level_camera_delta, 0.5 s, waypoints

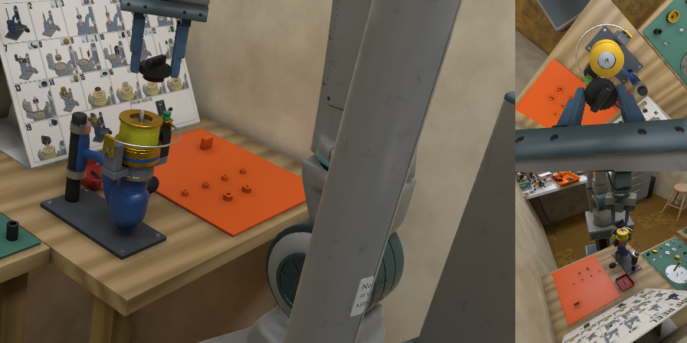R -82 306 940, 0 100 0, -98 0 -19, 42. Camera 564, 8 42 90, 98 -19 0

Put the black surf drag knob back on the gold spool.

R494524469499484500490
